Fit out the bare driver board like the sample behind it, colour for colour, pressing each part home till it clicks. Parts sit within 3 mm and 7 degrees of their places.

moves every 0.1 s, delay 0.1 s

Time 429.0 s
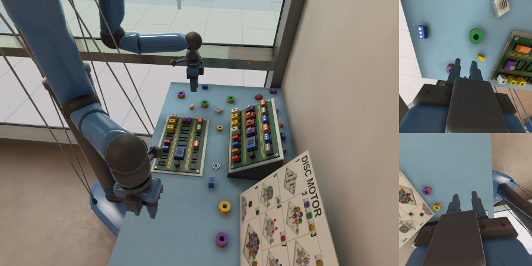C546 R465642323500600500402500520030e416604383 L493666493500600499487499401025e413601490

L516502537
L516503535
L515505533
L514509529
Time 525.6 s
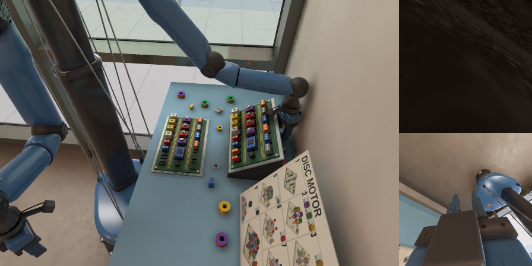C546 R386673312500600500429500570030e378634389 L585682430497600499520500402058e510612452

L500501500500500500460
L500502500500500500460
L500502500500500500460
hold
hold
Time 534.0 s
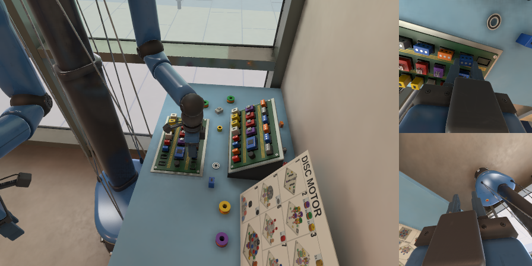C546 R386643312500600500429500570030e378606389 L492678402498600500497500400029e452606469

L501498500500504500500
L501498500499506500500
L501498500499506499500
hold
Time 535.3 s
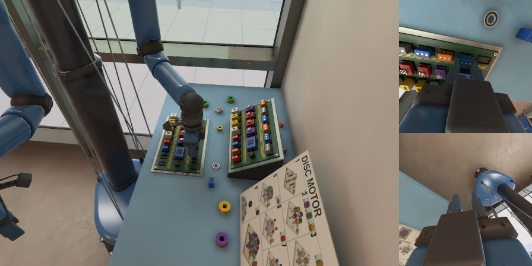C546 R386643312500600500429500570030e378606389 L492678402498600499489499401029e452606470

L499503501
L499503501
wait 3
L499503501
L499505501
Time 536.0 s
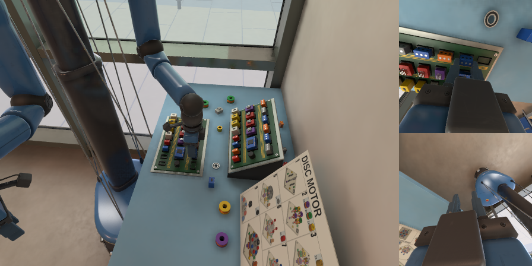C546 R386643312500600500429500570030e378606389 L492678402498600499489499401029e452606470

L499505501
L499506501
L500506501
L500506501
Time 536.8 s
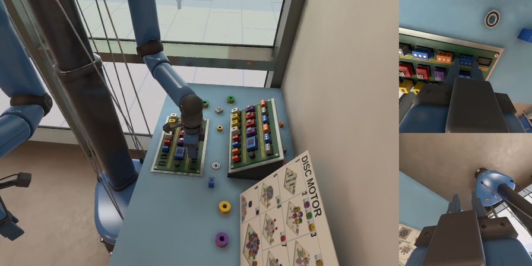C546 R386643312500600500429500570030e378605389 L492679402499600499489499401029e452605470

hold
L500506501
hold
L500505501
L500503501
hold
L500502500
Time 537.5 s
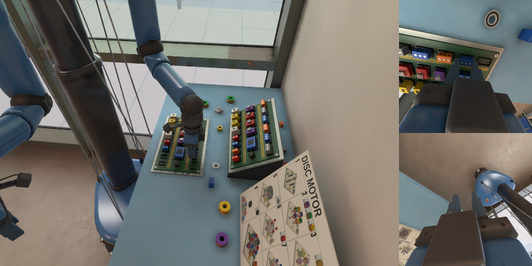C546 R386643312500600500429500570030e378606389 L492679402498600499489499401029e452606470

L500501500
L500500500
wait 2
L500500500500500500514
L500500500500500500507
hold
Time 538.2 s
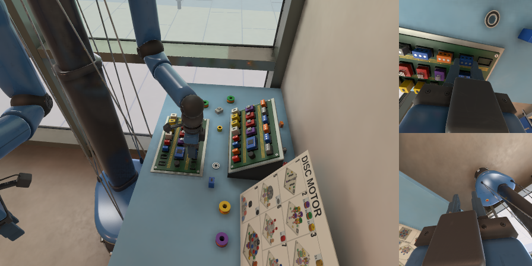C546 R386643312500600500429500570030e378606389 L492679402498600499489499401029e452606470

hold
hold
hold
hold
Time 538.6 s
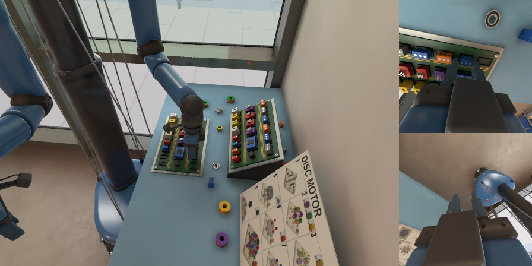C546 R386643312500600500429500570030e378606389 L492680402498600499489499401036e452606470

hold
L500496500
L499491500
L499486500
L500482500
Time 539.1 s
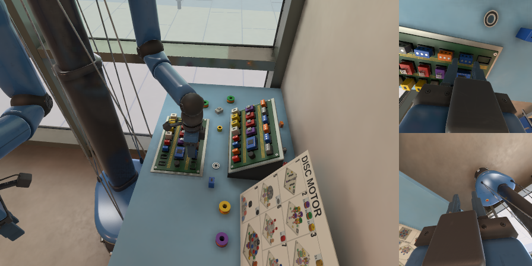C546 R386643312500600500429500570030e378606389 L491677402498600499489499401036e452606470

L502478500
L505475501500499500500
L512473501500498500500
L520473501501497501500
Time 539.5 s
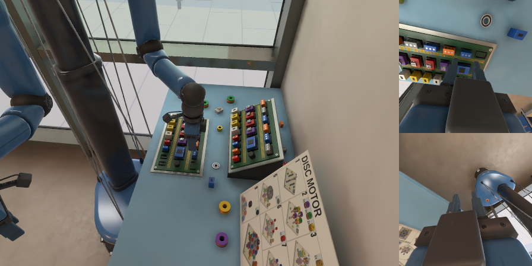C546 R386643312500600500429500570030e378606389 L493667403498600499490499400036e451606471

L527474502501496501500
L531477503500496500500
L533480503500496500500
L534481503501496501500
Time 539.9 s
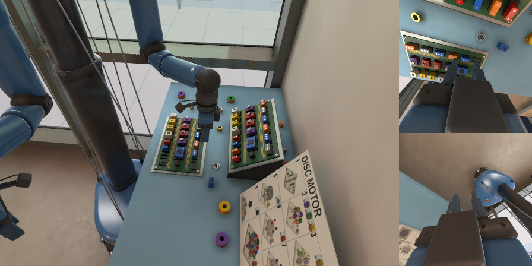C546 R386643312500600500429500570030e378606389 L505656403497600499496499400036e455605466

L535482503501495501500
L537483502501495500500
L538484503500495500500
L538486503500495500500
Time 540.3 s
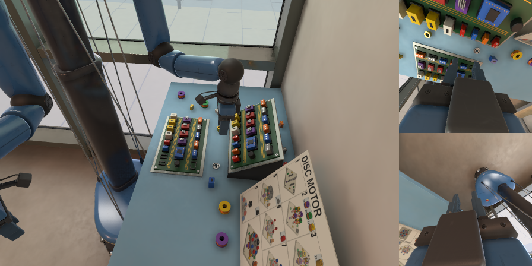C546 R386643312500600500429500570030e378606389 L521648405496600499503500400036e464604458

L537487503501495500500
L537488502501495500500
L538490502500495500500
L538492501500495500500
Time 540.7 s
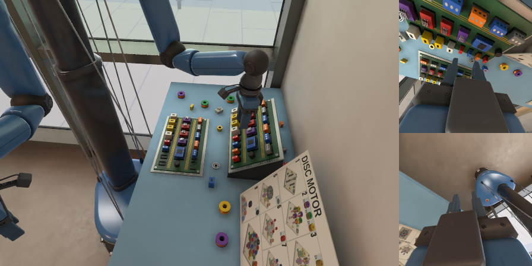C546 R386643312500600500429500570030e378606389 L538643406495600500511500401036e475601452

L538493500500496500500
L538494500500496500500
L538496500500497500500
L537497501500497500500
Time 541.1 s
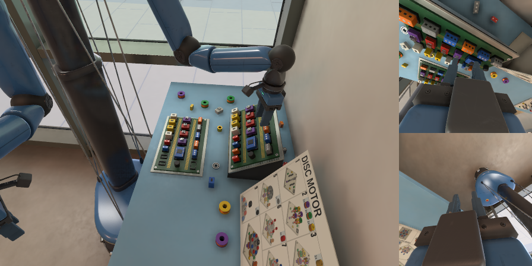C546 R386643312500600500429500570030e378606389 L555640406494600499517500402036e489596447

L534499501
L532500501
L529502502
L527504502
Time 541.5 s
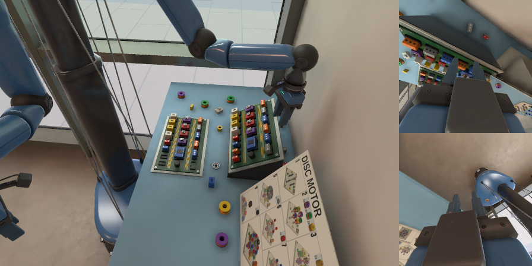C546 R386643312500600500429500570030e378606389 L570640407494600499519500402036e501588444

L523507501
L518510500
L512512500
L508513500
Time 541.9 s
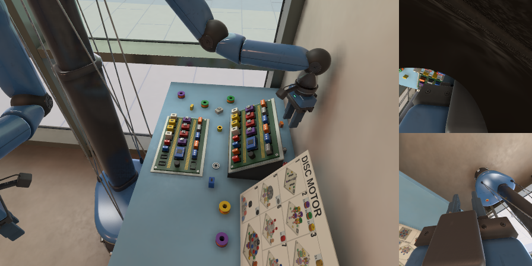C546 R386643312500600500429500570030e378606389 L579644407494600499519500402036e510580442

L504512500
L501510500
L500508500
L500506500
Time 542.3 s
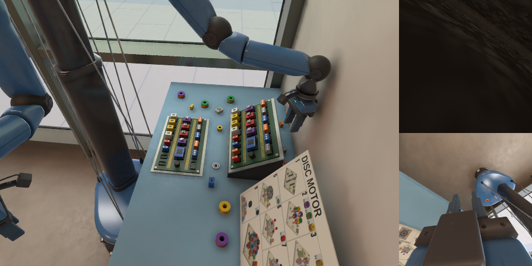C546 R386643312500600500429500570030e378606389 L581649407494600499519500402036e512578441

L501503500
hold
hold
hold
R500501500 L499501500
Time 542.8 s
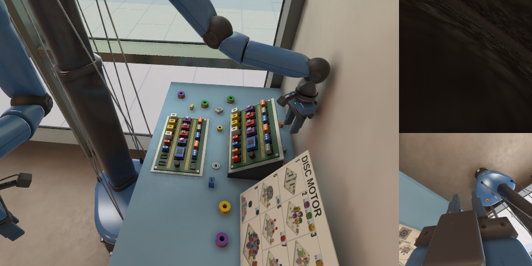C546 R386643312500600500429500570030e378606389 L581650407494600499519500402036e513577441

R500507500e500505501 L500506500e500505500
R500514500e500513501 L500514500e500513500
R500520500e500519500 L500520500e500519500
R500524500e500521501 L500525499e501520499
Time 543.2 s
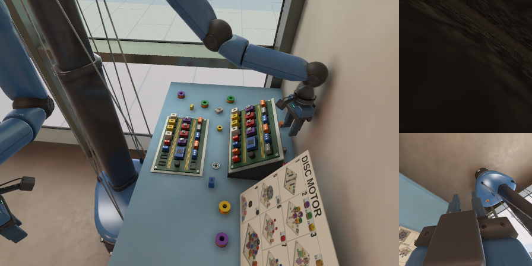C546 R386648312500600500429500570030e378608389 L581655407494600499519500402036e513580441

R500525500e500521502 L500526499e501519499
R500522500e500520501 L500522500e500520500
R500520500e500520500 L500519501e500521500
R499519501e500520500 L500518501e499521500
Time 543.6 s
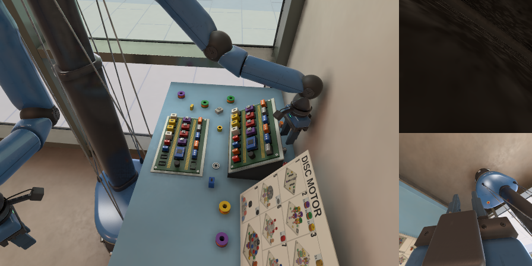C546 R386658312500600500429500570030e378617389 L581665407494600499519500402036e513588440

R499520501e500520500 L500520500e500521500
R500520500e500521500 L500520500e500521500
R500520500e500521500 L500520500e499521500
R500519500e500520500 L500520500e499521500
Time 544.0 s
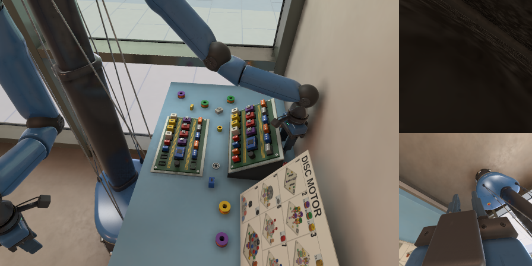C546 R386668312500600500429500570030e378627390 L581674407494600499519500402036e513598440

R500517500e500520499 L500518500e499521500
R500512500e500519498 L500512500e498521501
R500505500 L500505500
hold
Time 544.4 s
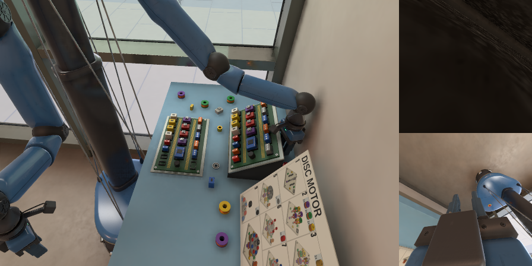C546 R386674312500600500429500570030e378635389 L581681407494600499519500402036e513607441

hold
hold
hold
L500501500
L500503500
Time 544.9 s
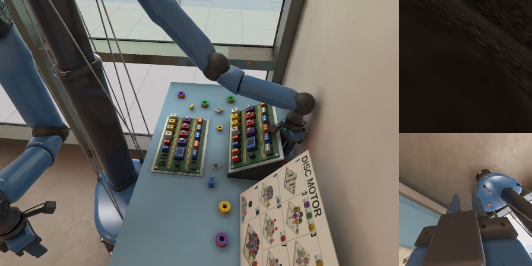C546 R386674312500600500429500570030e378636389 L581681407494600499519500402036e513607441

L500504500
L500503500
hold
hold
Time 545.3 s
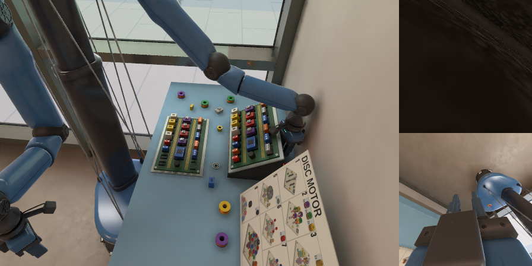C546 R386674312500600500429500570030e378636389 L581683407494600499519500402036e513607440

L499500501500500500464
hold
hold
hold
hold
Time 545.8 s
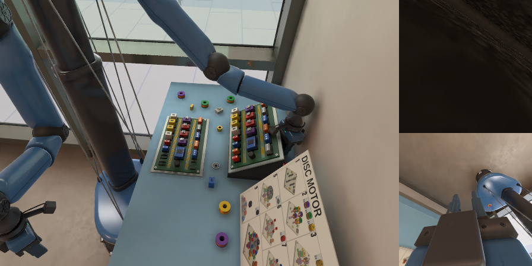C546 R386674312500600500429500570030e378636389 L581683407494600499519500402018e513607440

hold
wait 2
R500499500 L500498500
R500494500e500494500 L500493500e500494500
R500486500e500485500 L500486500e500485500
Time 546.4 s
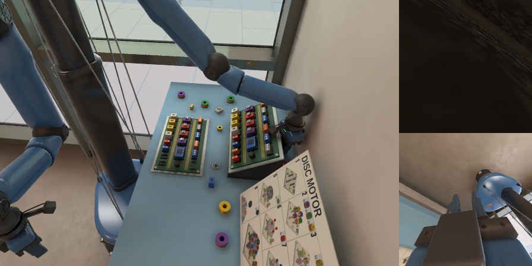C546 R386674312500600500429500570030e378636389 L581682407494600499519500402015e513607440

R500479500e500480500 L500480500e500480500
R499475500e500479499 L499475500e499481500
R499475500e500480499 L499475500e499481501
R500479500e500480500 L500478500e500480500
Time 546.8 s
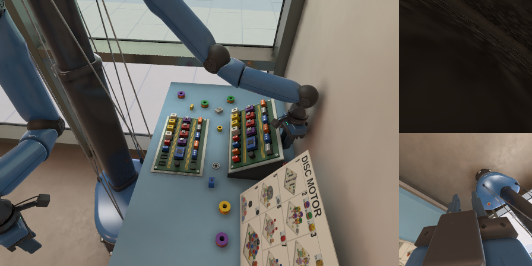C546 R386664312500600500429500570030e378628389 L581672407494600499519500402015e513600441

R500481501e500480500 L500480500e500480500
R500481501e500480501 L500481500e500480500
R500479500e500480500 L500480500e500480500
R500480500e500480500 L500480500e500480500
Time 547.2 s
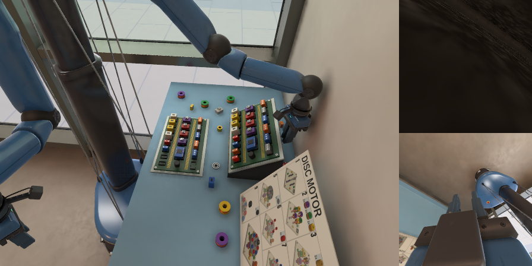C546 R386655312500600500429500570030e378619389 L581664407494600499519500402015e513591441

R500481500e500480500 L500480500e500480500
R500480500e500480500 L500480501e500480500
R500480500e500480500 L500480500e500480500
R500484500e500480501 L500484500e501479500
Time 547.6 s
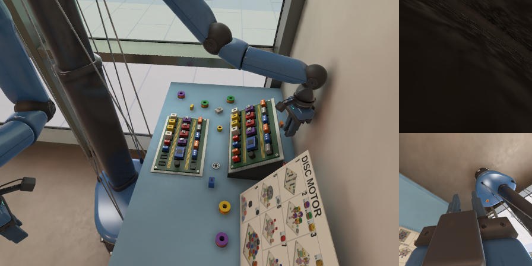C546 R386646312500600500429500570030e378611389 L581655407494600499519500402015e513582441

R500491500e500485502 L500491500e501484499
hold
hold
hold
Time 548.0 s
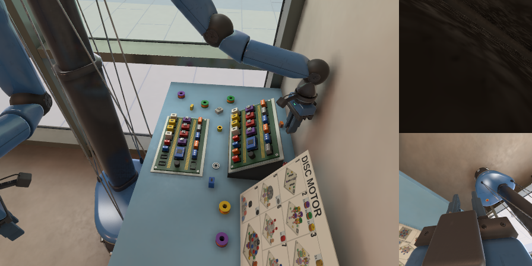C546 R386643312500600500429500570030e378605389 L581651407494600499519500402015e513576440

hold
hold
L499495501
L498490501
R499500501 L497485501
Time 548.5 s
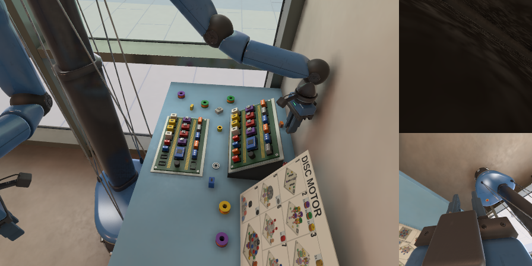C546 R386643312500600500429500570030e378605389 L581651407494600499519500402015e513576441

L495482500
L490479499
L484477498
L475481497
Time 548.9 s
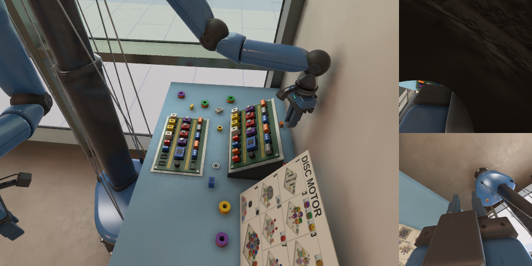C546 R386643312500600500429500570030e378605389 L579643407495600499519500402015e509580442

L467488496500501500500
L463495495500506501500
L462500495500511501500
L464502495500515501500
